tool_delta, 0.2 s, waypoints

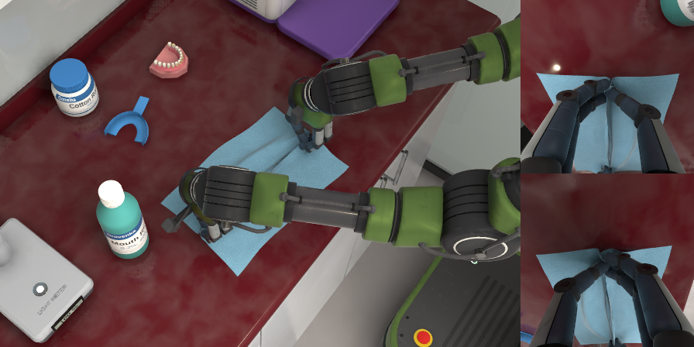R 96 1087 693, 0 100 0, 73 0 -69, 0, tips 0 -6 145, 12 4 147, -12 2 147. L -81 1087 512, 0 100 0, -65 0 76, 0, tips 0 6 146, 12 -5 147, -12 -5 147. Camera 1104, 1 87 49, 100 -1 0

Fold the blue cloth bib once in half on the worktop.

R501501501500500500500t500515492i500489494m500489495 L500499502500500499501t500484492i500512494m500512494
